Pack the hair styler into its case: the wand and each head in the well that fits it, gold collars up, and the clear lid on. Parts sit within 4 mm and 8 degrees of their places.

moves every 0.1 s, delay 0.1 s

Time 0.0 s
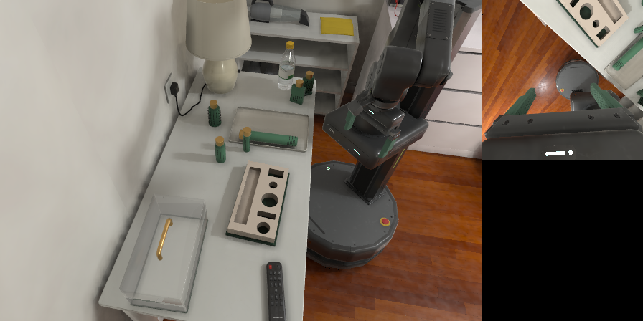C551 R584663397500600500444500583110e622561470

hold
B503504500
B511512500
B522523500
R499501497 B531533500
B535539500
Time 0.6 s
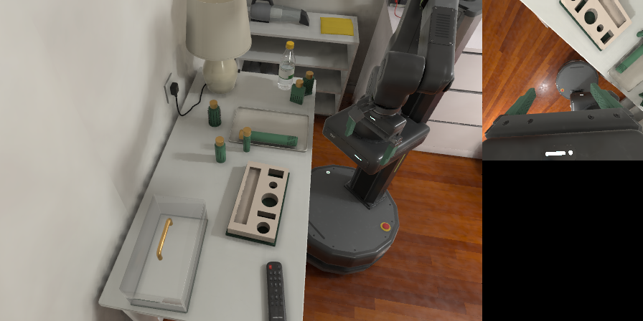C551 R583663388500600500444500583110e621561463

B535539500
B532535500
B525527500
B515516500
hold
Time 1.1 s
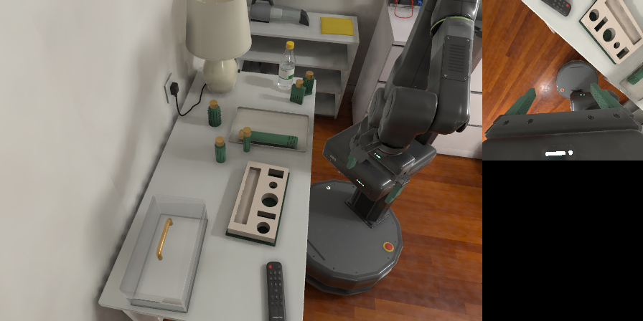C551 R579663362500600500444500583110e617561437

hold
hold
hold
hold
hold
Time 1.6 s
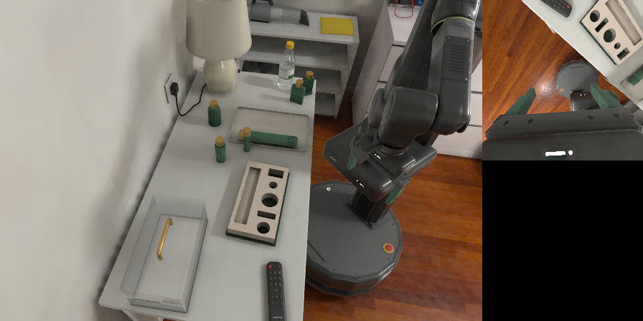C551 R579663362500600500444500583110e617561435

hold
R497502506500501500500
R493506512500503500500
R490509519500504500500
R487511524500505500497
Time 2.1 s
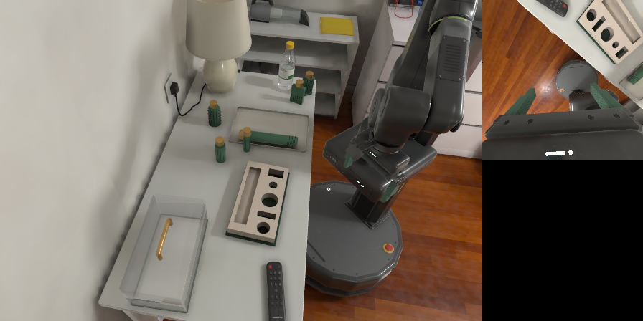C551 R577665366500600500447500585110e617561436

R485513528500506500500
R483514530500507500495
R483514532500507500500
R483515532500507501500
R482515532501507501500
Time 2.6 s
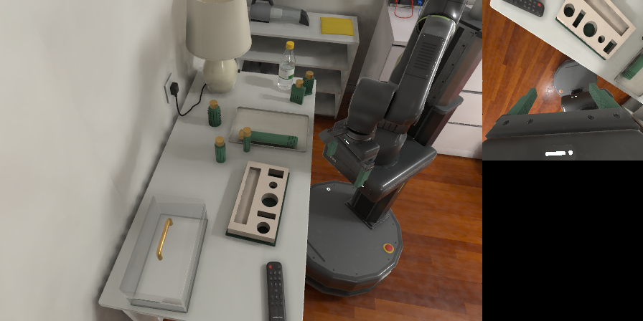C551 R569672382501600499457501590105e619561439

R481515532501507500497
R481515532500507500507
R482515532500507501500
R482515532501507501500
R483515531501506501500
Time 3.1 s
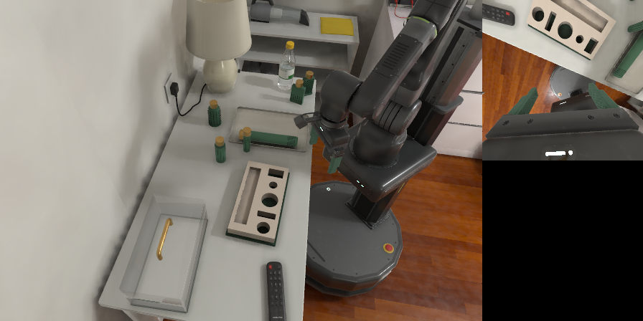C551 R559681400501600499470501595102e618561437

R484513527501506501500
R487510522501505500497
R490508517501504500507
R493506512
R497503506500501501500
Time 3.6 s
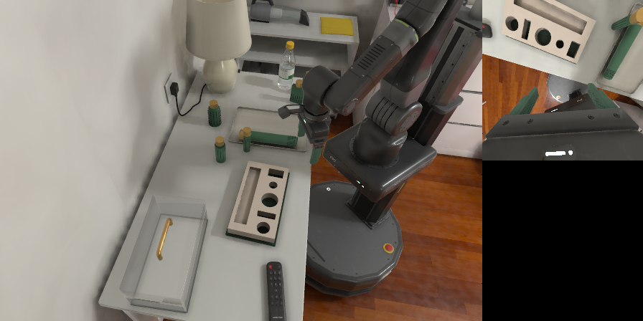C551 R552687412500600500479500598099e613561432

hold
hold
hold
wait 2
R497502506500501500503
R494504513500503500494
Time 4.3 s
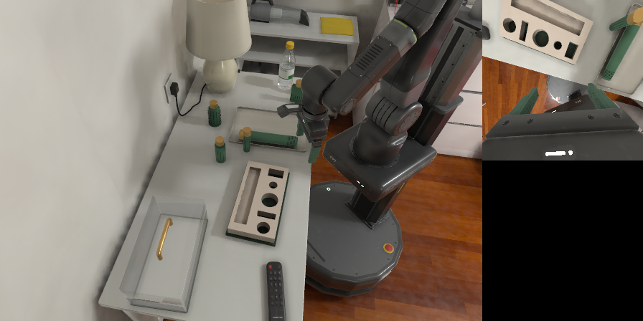C551 R551687413500600500479500598099e612561432

R491507520500505500500
R489509526500506500490
R487511531500506500500
R485513534501507500495
R484514534501508500500
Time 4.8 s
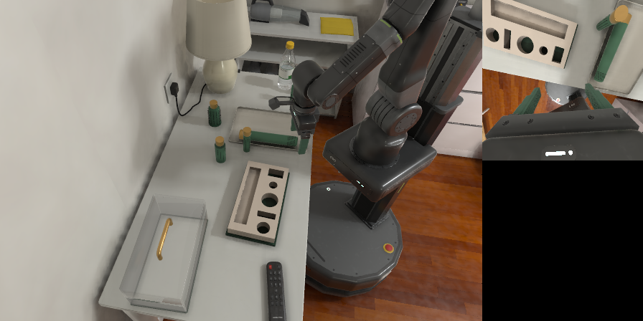C551 R546691425500600499488501599089e605562431

R484514534500507500496
R485513535500507500500
R484513535501508501495
R485513535501508501500
R485513535501507500495
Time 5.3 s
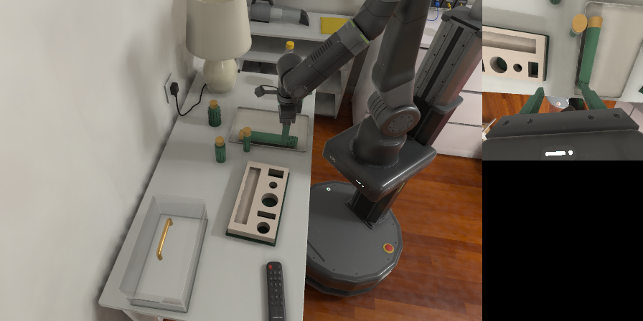C551 R537699444500600499503501600075e589565433

R486516534501507500500
R488519532501507500500
R491520524501505500500
R495520516501503501496
R497517510501502501500
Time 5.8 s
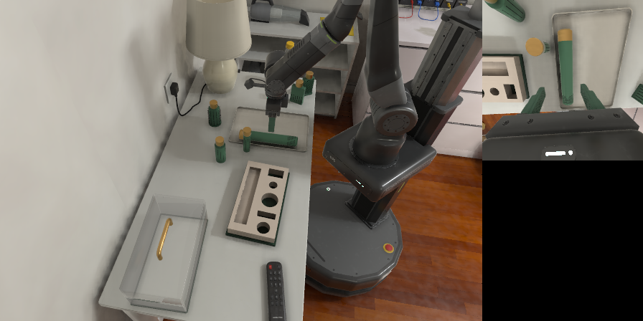C551 R530709461501600499515501599070e573571440

R499512506
R500506502
hold
R501500500
hold
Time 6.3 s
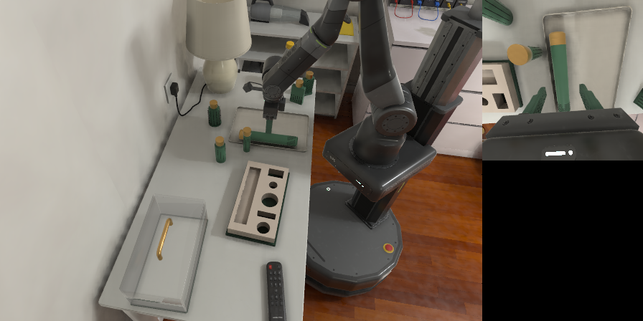C551 R529715465500600500517500599066e567574443

R501500500500501500503
R501503499
R500508498500500500493
R500513498
R500517498500500500487
R501520498
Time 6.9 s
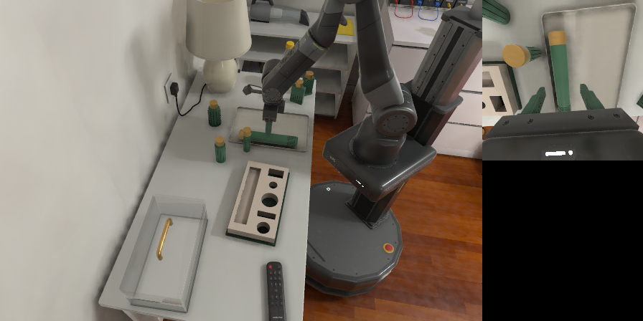C551 R529718464500600500518500598067e563576443

R501522499
R501520499
R501516499500500500497
R501512499500500501507
R501508500
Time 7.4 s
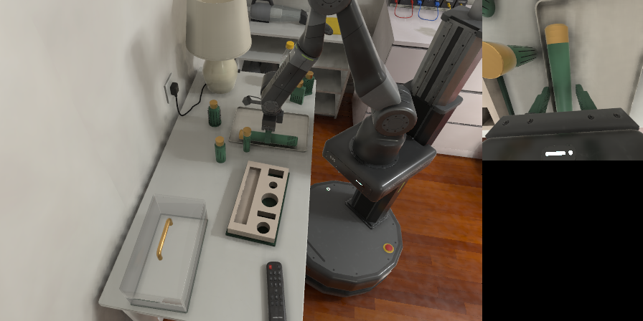C551 R529729464501600500518500598051e552583444

R501504500
hold
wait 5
R502499499
hold
hold
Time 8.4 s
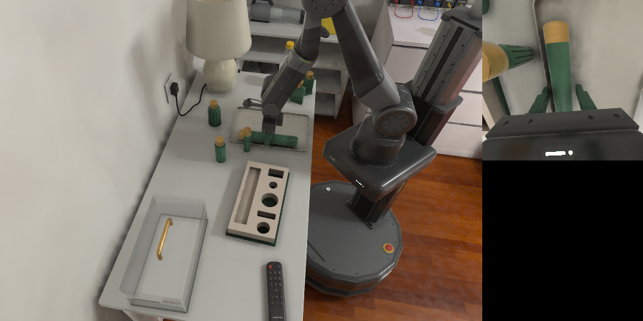C551 R529732464500600500518500598051e550585444

hold
R501499500500500500460
R501499500500500500460
R500499499500501500460
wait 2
R501499500500500500463
hold
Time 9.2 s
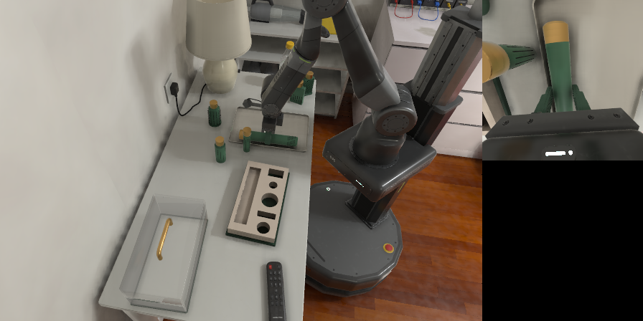C551 R529731464500600500519500598037e550585444

hold
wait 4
R502493500
R502486500
R501478500
R501471499
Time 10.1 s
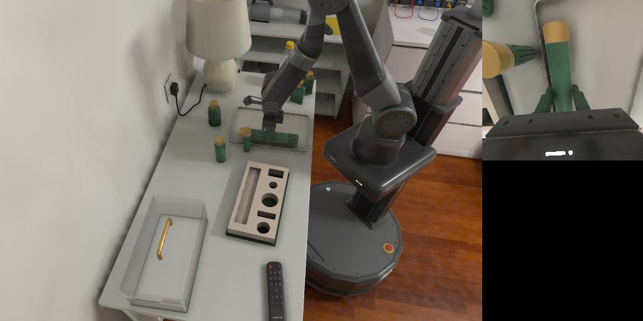C551 R529728464500600500519500598037e553583444

R501466499
R501464500
R500463500
R500463499500499500500
R500465495500496500500
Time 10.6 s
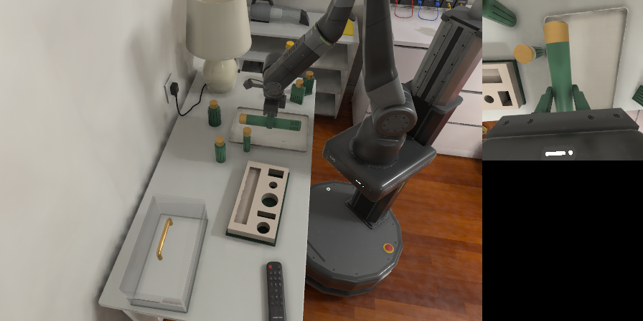C551 R529709464500600500519500598037e570572442

R498469489500493500500
R496478483500489500500
R494488478500486500500
R494495476500485500500
R494497476500484500500
